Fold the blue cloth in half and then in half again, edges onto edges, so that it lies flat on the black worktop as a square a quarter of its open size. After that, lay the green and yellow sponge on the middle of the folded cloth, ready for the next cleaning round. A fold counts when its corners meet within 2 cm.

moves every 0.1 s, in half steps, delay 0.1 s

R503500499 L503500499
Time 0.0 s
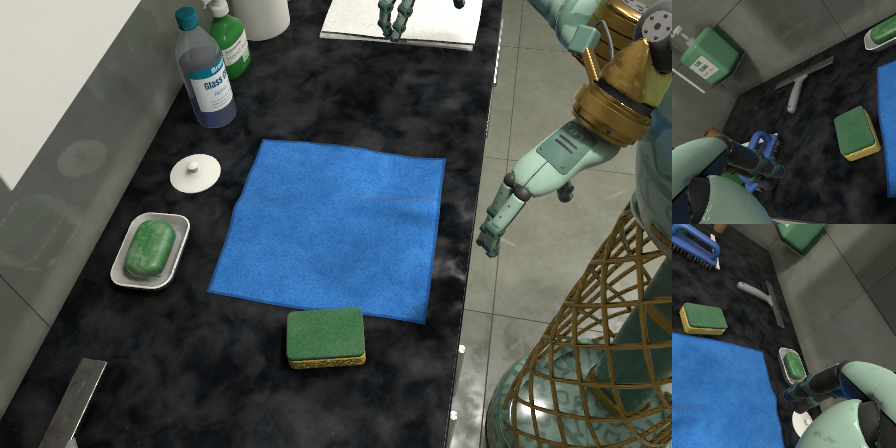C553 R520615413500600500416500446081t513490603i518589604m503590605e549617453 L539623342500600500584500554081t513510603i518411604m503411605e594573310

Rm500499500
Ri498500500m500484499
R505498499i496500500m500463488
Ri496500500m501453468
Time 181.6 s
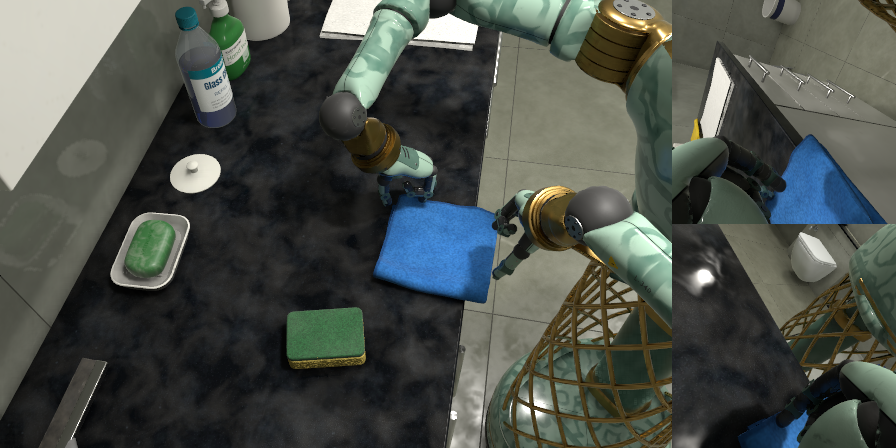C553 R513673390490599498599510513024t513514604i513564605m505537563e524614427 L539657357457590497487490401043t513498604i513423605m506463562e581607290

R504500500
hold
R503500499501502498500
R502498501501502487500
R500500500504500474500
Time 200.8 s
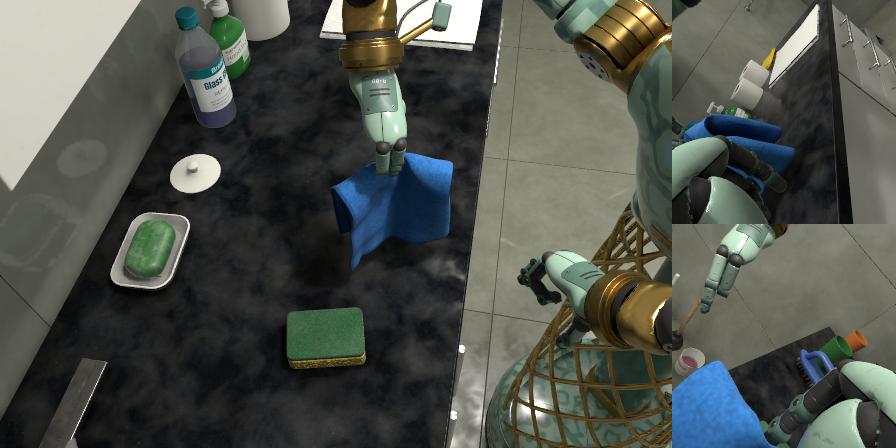C553 R507630366501600500506500400002t512523604i517539604m505538553e534594433 L545646330479597507538515409043t513498604i513423605m506463562e604608272

R509498505500464500500 L475508495507504504500
R510498506502454501500 L474508494507504504500
R510496506502448501500 L474510494507504504500
R512496507500446500500 L474510494508502507500
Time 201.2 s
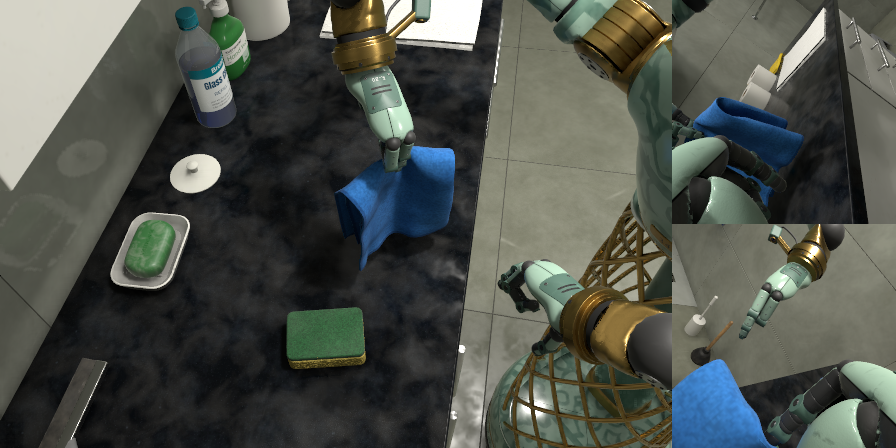C553 R508630367500600500532500405002t512523604i517539604m505538553e532594430 L539648329476596512535520408043t513498604i513423605m506463562e601612273

R513496505500446500500 L474510494508502507500
R512496507500446500500 L474508494507504504500
R512496507500444500500 L473508495507504504500
R512498507500444500500 L471510494508504507500
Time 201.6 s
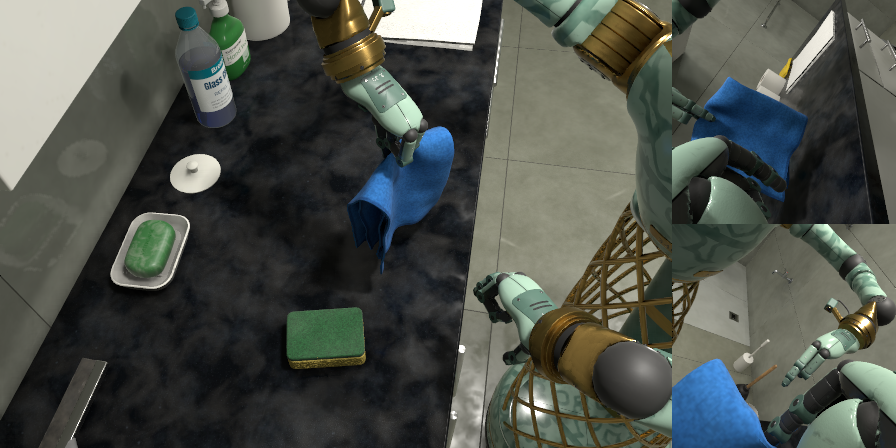C553 R509629369500600500567500425002t513523604i517539604m505538553e529593423 L532650328473595518532526409043t513498604i513423605m506463562e598616274

R514498508500446500500 L472510493508504507500
R514496508500446500500 L474508494509502505500
R512496507502446501500 L473508495509502505500
R512498507502448501500 L473510495506504506500
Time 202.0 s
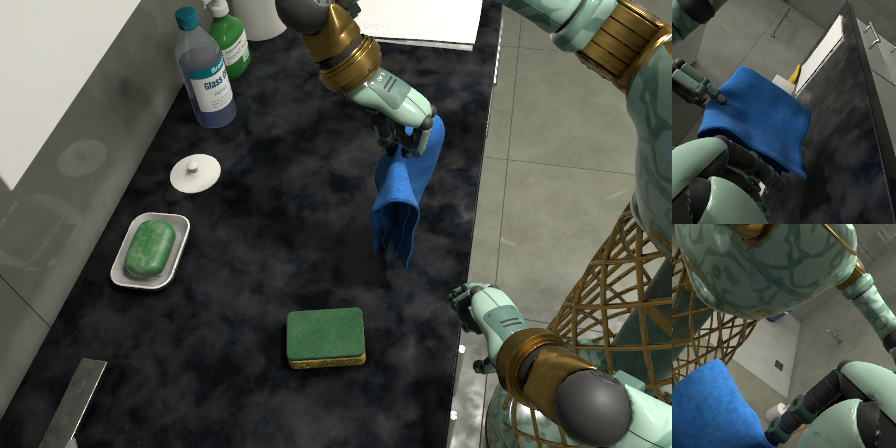C553 R511628370500600499591499459002t513523604i517539604m505538553e526593415 L525652327471592524528533410043t513498604i513423605m506463562e594621277

R512498507500450500500 L474510494506504506500
R510498506500458500500e502488464 L475508495507502504500
R511498504500470500500e510476467 L480506495507502504500
R510498503500482500500e512478472 L488504497
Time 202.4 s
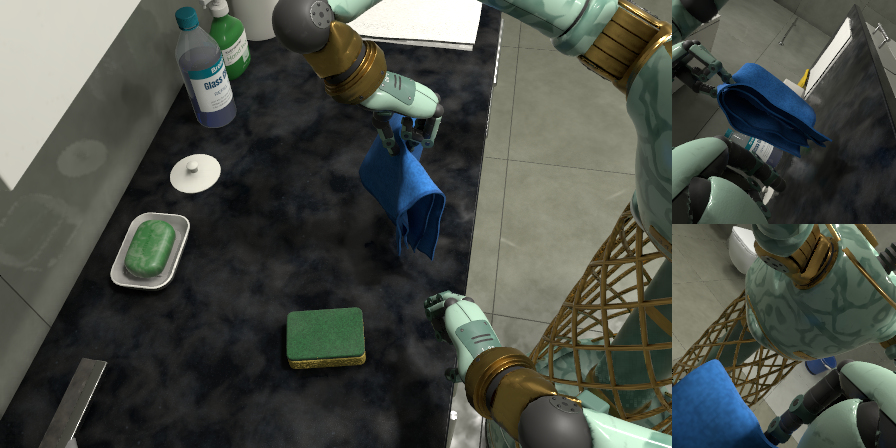C553 R512628372501600500600499494002t513523604i517539604m505538553e526591409 L518654326468590530525538411043t513498604i513423605m506463562e589625281

R508498502500488500500e506488478 L494504499502500504500
hold
hold
hold
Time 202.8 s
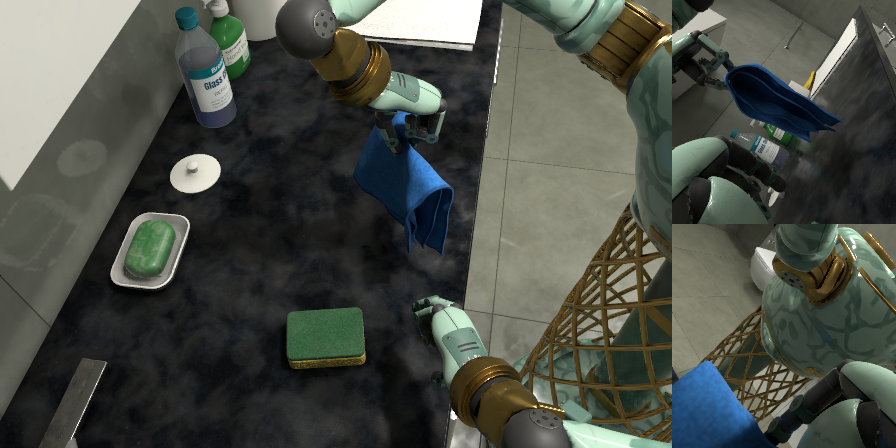C553 R513627372501600500600499505002t513523604i517539604m505538553e528587406 L515655325467589532523541412043t513498604i513423605m506463562e587627283

hold
hold
hold
hold
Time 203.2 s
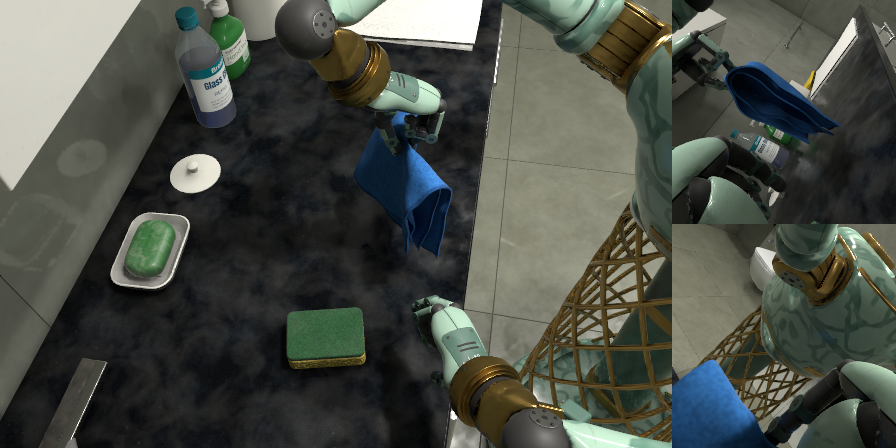C553 R513627372501600500600499504002t513523604i517539604m505538553e528587406 L515655325467589532523541412043t513498604i513423605m506463562e587627283

hold
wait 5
R505500499501504503500i499490496
R504500498501512503500t501511498
R505502496500520500500t501510498
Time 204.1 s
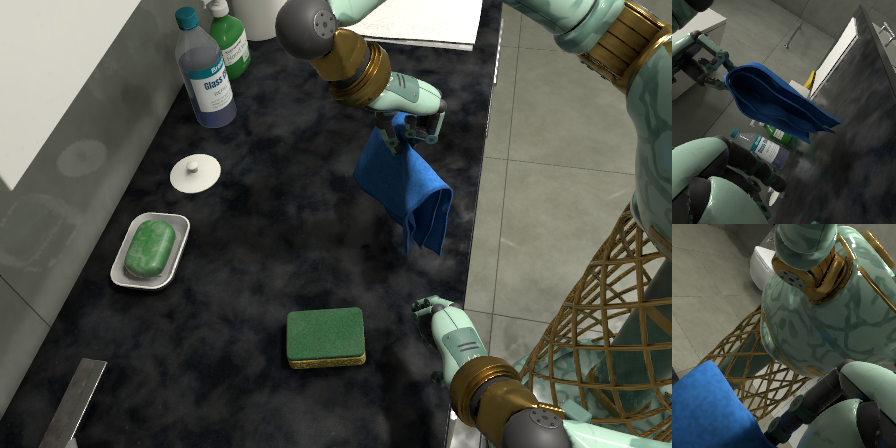C553 R513627372500600500600500503002t513524604i517539604m505538553e528587406 L515655325467589532523541412043t513498604i513423605m506463562e587626283

R506502494498528499500i501491496
R505502491500538500500
R505502491500544500500
R505502491500544500500
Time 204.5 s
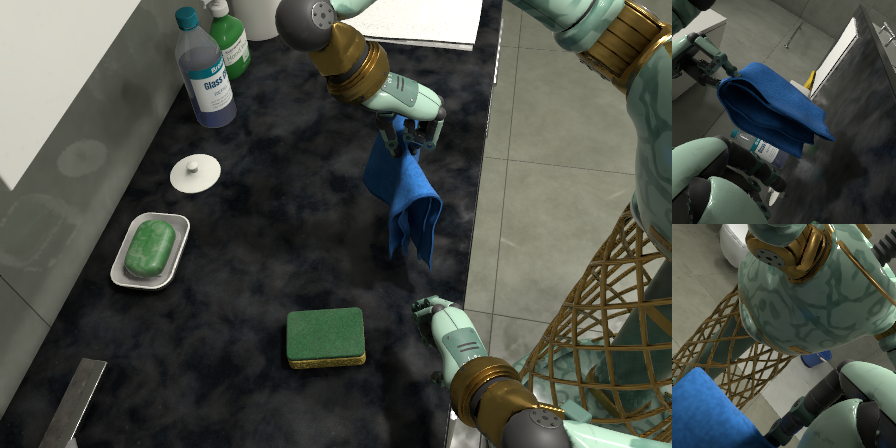C553 R513628371500600500598500482002t512524605i516539604m505538553e528587409 L515655325467589532523541412043t513498604i513423605m506463562e587626283

R506502490500544500500
R504502489500544500500
R504502489500544500500
R504502489500546500500
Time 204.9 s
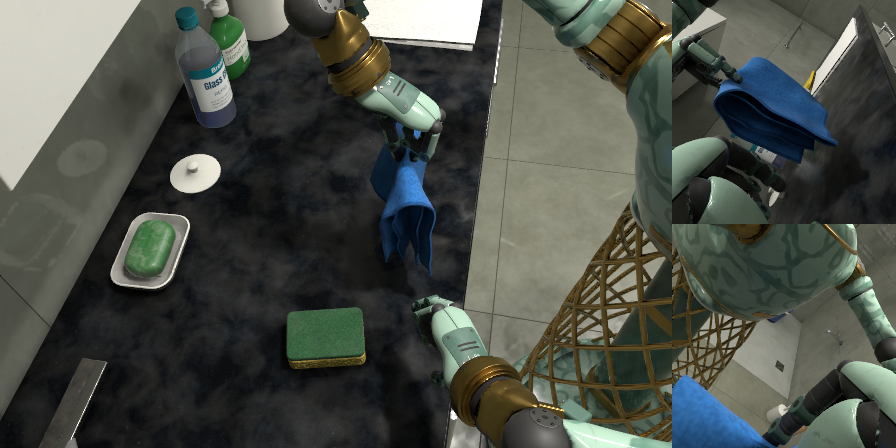C553 R513628368500600500587500451002t511524605i517539604m505538553e530586415 L515655325467589532523541412043t513498604i513423605m506463562e587626283

R503502490499546502500
R505502491499544502500
R505502491500544500500
R504502489500544500500
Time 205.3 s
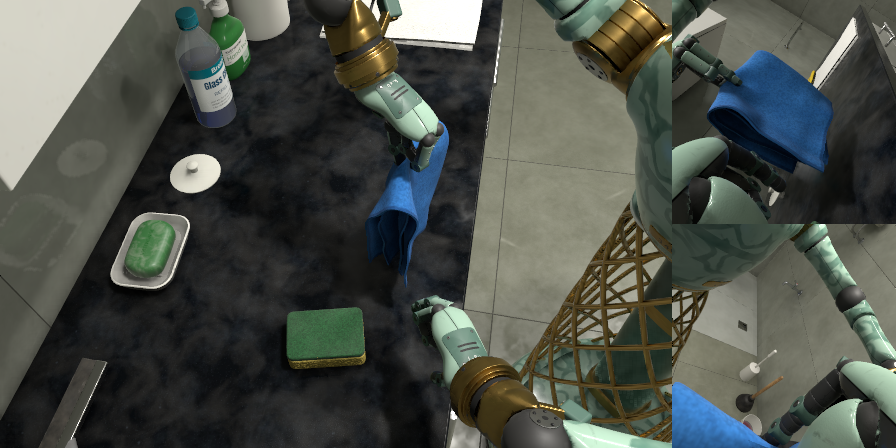C553 R513629366500600500565500424002t511524604i517539604m505538553e533585421 L515655325467589532523541412043t513498604i513423605m506463562e587627283

R504502489500544500500
R504502489500544500500
R503502490500544500500
R503506495500538500500
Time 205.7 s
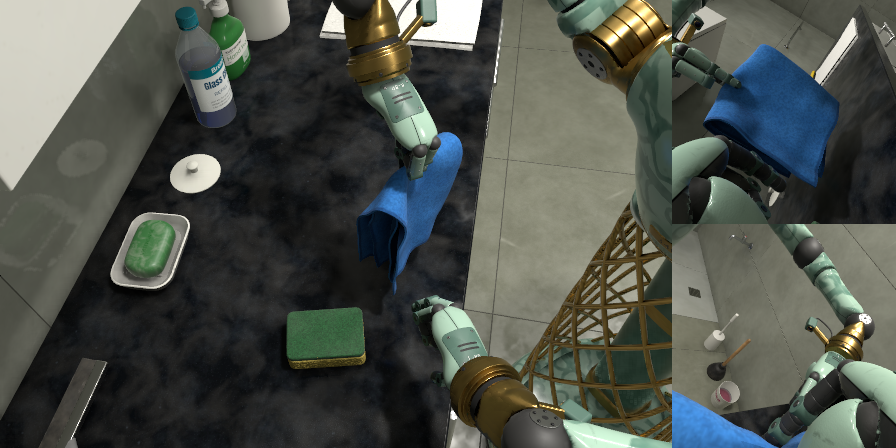C553 R513630364500600500537500407001t510524604i517539604m505538553e537583426 L515655325467589532523541412043t513498604i513423605m506463562e587627283

R502512504500530500500
R501522519500516500500
R499530534
R497534545
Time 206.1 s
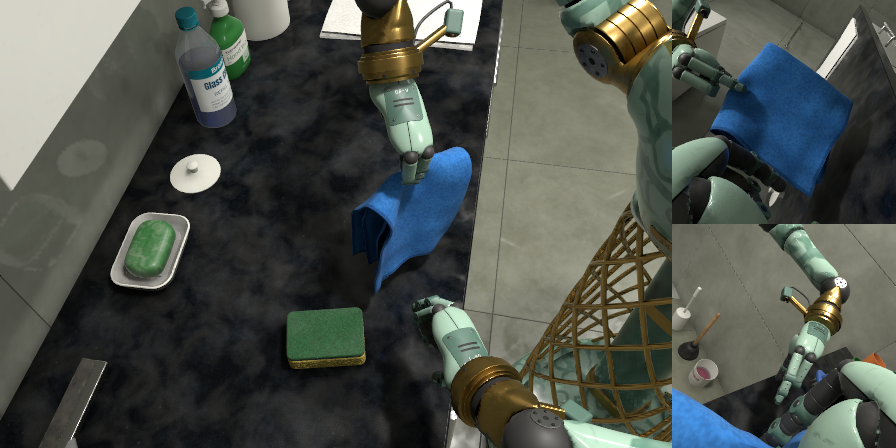C553 R513632365500600500515499401001t510524604i517539604m505538553e541582430 L516655325467589532523541412043t513498604i513423605m506463562e587627283

R497530552497500501500e497542540
R498524555496500500500e489586558
R496520558496500500500e484618558
R493520563497500501500e491622543
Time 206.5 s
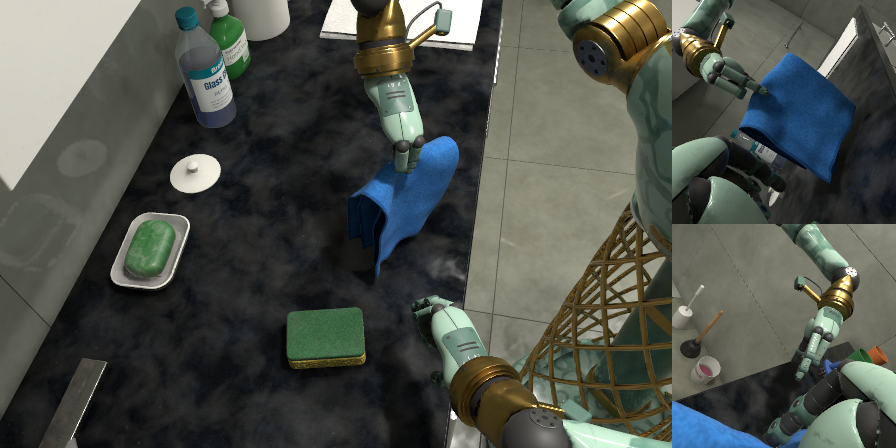C553 R511639375501600497516497401001t510524604i517539604m505538553e541594440 L515655325467589532523541412043t513498604i513423605m506463562e587627283

R493520568497500501500
R495522569496500500500 L504500498
R497524568494500499500e515578511
R498530566494500499500e522556510
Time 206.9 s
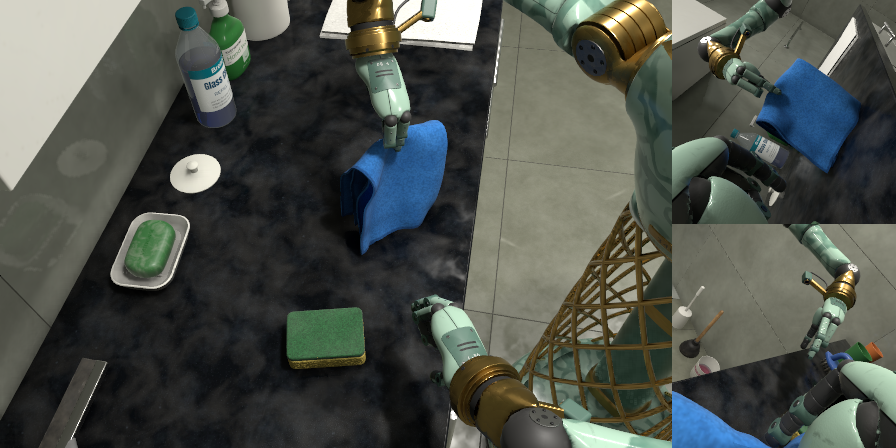C553 R508644389501600492515492401001t510524604i517539604m505538553e541620448 L515655325466589532523541412043t513498604i513423605m506463562e587627283

R498536563492500498500e524540510
R497540561489500498500e523522511
R495542560489500498500e522512510
R495542555489500498500e517508507
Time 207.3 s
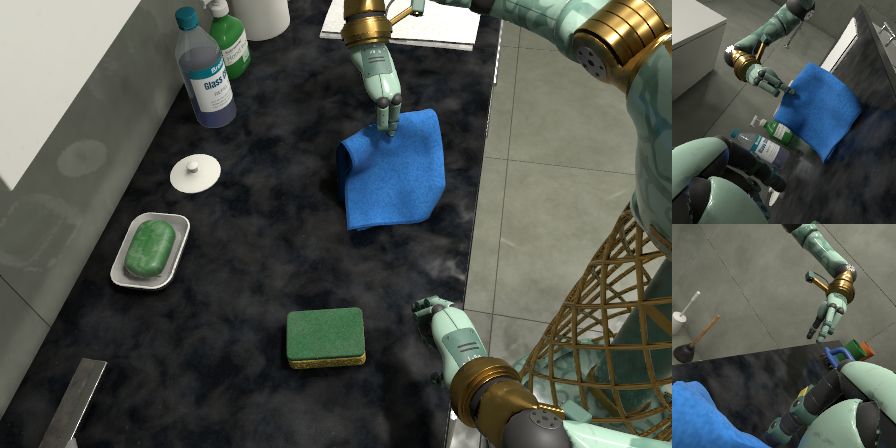C553 R507651402502599485515484402001t510524604i517539604m505538553e547631450 L515655325466589532523541412043t513498604i513423605m506463562e587627283

R496542551488500500500e513506505
R498542547491500499500
R498540543491500499500
R498540536491500499500e493488500
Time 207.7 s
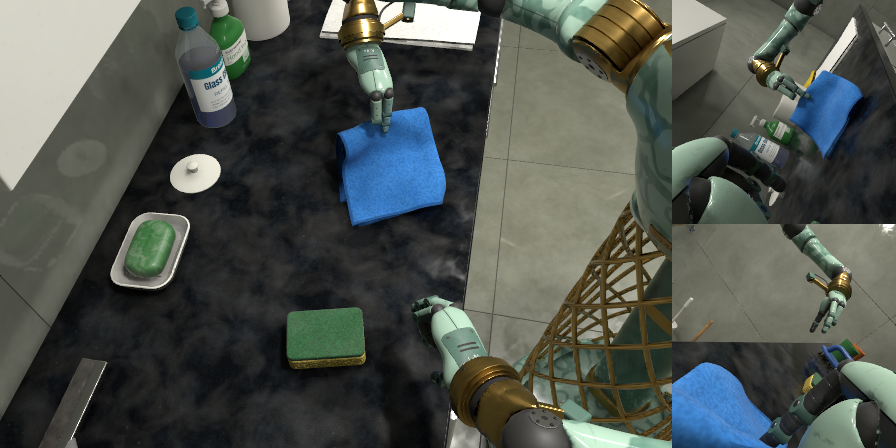C553 R505661414504597476514476404001t510524604i517539604m505538553e550634452 L515655325467589532523541412043t513498604i513423605m506463562e587627283

R499540530494500499500
R500536523496500500500
R502530517
R503520511
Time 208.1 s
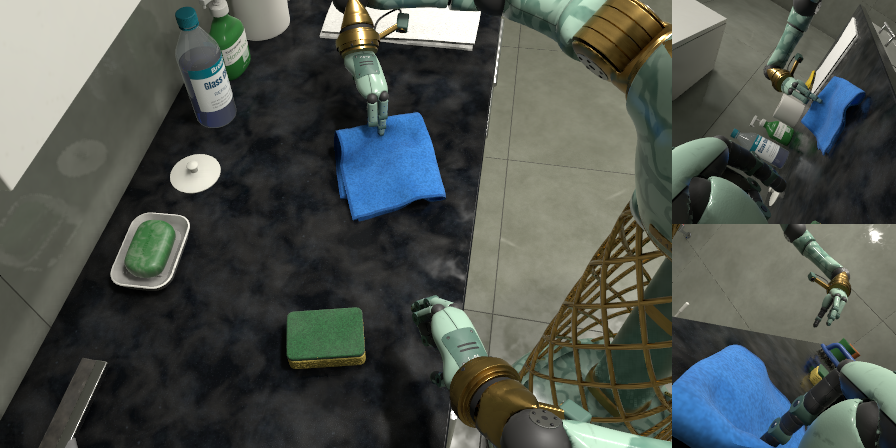C553 R504670420505595470514469406001t510524604i517539604m505538553e550633452 L515655325467589532523541412043t513498604i513423605m506463562e587627283

R504508505500500500500
hold
hold
hold
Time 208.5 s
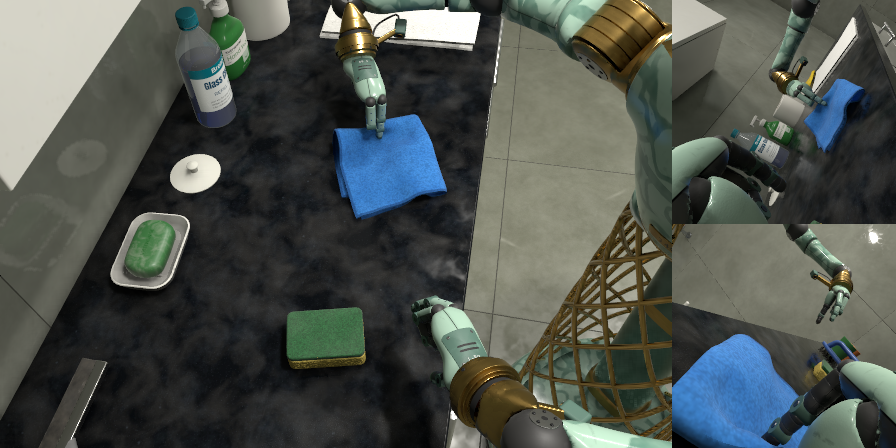C553 R503673422505595469514469406001t510524604i517539604m505538553e549633451 L515655325467589532523541412043t513498604i513423605m506463562e587627283

hold
R508496498
R509496496
R509496496
hold
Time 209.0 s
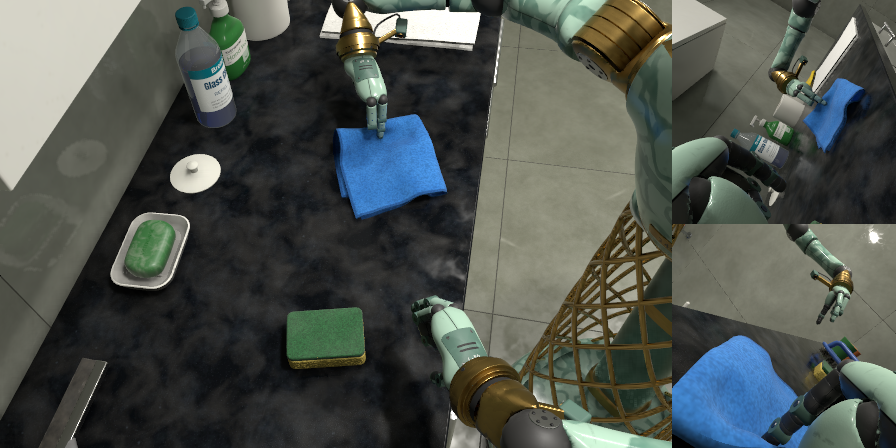C553 R504672422505595470514469406001t510525604i517539604m505538553e549633451 L515655325467589532523541412043t513498604i513423605m506463562e587627283

hold
Rt503509498
Rt503505499i499495498m500500501
Rt503495500i498511502m500499505
Rt502486500i497527501m500499507
Rt502484500i497528501m500501506
Rt501488500i498523498m500500505
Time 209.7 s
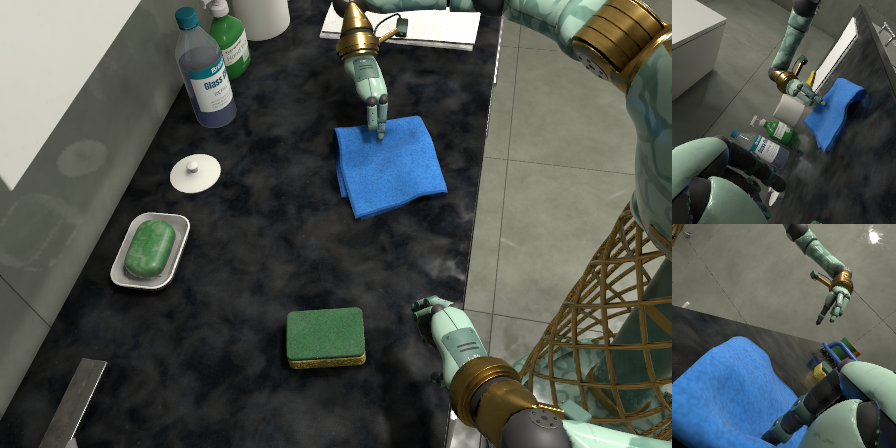C553 R504672422505595469514469406010t512520604i515548607m505537557e549633451 L515655325467589532523541412043t513498604i513423605m506463562e587627283

hold
Ri499505499
Rm500500501
hold
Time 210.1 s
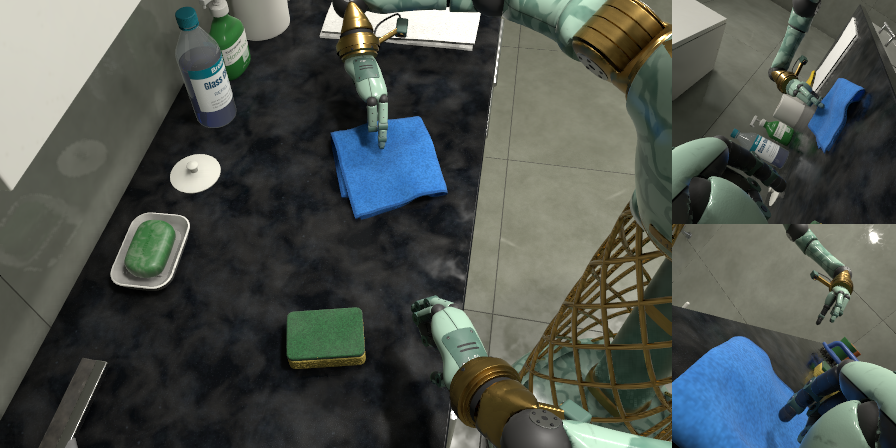C553 R504672422505595469514469406033t513508604i513571605m505537562e549633451 L515655325467589532523541412043t513498604i513423605m506463562e587627283

hold
R505492499504500500500
R505484499511500502500
R506474494519500504500
R507468488523500504500
